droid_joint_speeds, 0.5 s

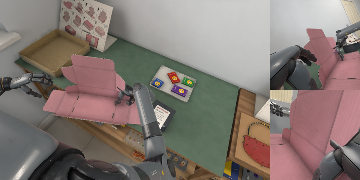R joints 22 29 -35 86 94 -50 -37, 518 -5 32, -22 54 -81, 56 75 35, 76, tips 17 -1 121, 28 92 125, 6 93 124, -17 92 121. L joints -33 23 24 118 109 -70 -64, 356 294 104, 29 -62 -72, -65 43 -63, 81, tips 16 1 124, 28 -96 125, 6 -96 125, -17 -96 121. Torso joints 737. Base. Camera 90 -268 773, 56 18 -81, 39 -92 7

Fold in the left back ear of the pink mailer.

[0.00, 0.00, 0.00, 0.00, 0.00, 0.00, 0.00, 0.12, 0.000, 0.000, 0.000, 0.000, 0.000, 0.000, 0.000, 0.000, 0.000, 0.000, 0.000, 0.000, 0.39, 0.43, -1.09, 0.49, -1.62, 0.14, 1.27, 0.16, 0.000, 0.008, 0.000, 0.000, 0.000, 0.000, 0.000, 0.000, 0.000, -0.001, 0.002, 0.000, 0.000, 0.000, 0.000, 0.000]
